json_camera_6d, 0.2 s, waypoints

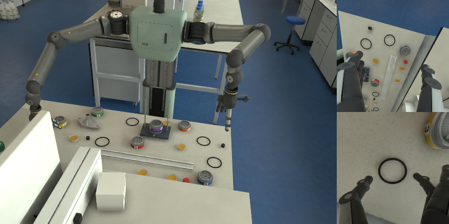R -736 116 1677, -7 80 60, 86 -26 44, 94, tips 0 -57 145, 23 102 129, 0 55 147, -23 103 129. L 276 32 1419, -8 81 58, 1 58 -81, 126, tips 0 76 145, 23 -74 147, 0 -74 147, -23 -74 147. Base. Camera 1162, 7 -81 -58
{"right": {"position": [-0.736, 0.116, 1.677], "rotation": [-0.511, -0.539, 0.669, 0.857, -0.261, 0.444], "gripper": 0.094, "thumb": [0.000, -0.057, 0.145], "index": [0.023, 0.102, 0.129], "middle": [0.000, 0.055, 0.147], "ring": [-0.023, 0.103, 0.129]}, "left": {"position": [0.276, 0.032, 1.419], "rotation": [0.997, 0.054, 0.056, 0.014, 0.584, -0.811], "gripper": 0.126, "thumb": [0.000, 0.076, 0.145], "index": [0.023, -0.074, 0.147], "middle": [0.000, -0.074, 0.147], "ring": [-0.023, -0.074, 0.147]}, "base": [0.000, 0.000, 0.000]}

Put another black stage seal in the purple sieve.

{"right": {"position": [-0.739, 0.118, 1.678], "rotation": [-0.511, -0.539, 0.670, 0.857, -0.255, 0.448], "gripper": 0.094, "thumb": [0.000, -0.056, 0.145], "index": [0.023, 0.101, 0.130], "middle": [0.000, 0.055, 0.147], "ring": [-0.023, 0.102, 0.129]}, "left": {"position": [0.276, 0.031, 1.419], "rotation": [0.997, 0.055, 0.058, 0.014, 0.584, -0.811], "gripper": 0.126, "thumb": [0.000, 0.076, 0.145], "index": [0.023, -0.074, 0.147], "middle": [0.000, -0.074, 0.147], "ring": [-0.023, -0.074, 0.147]}, "base": [0.000, 0.000, 0.000]}
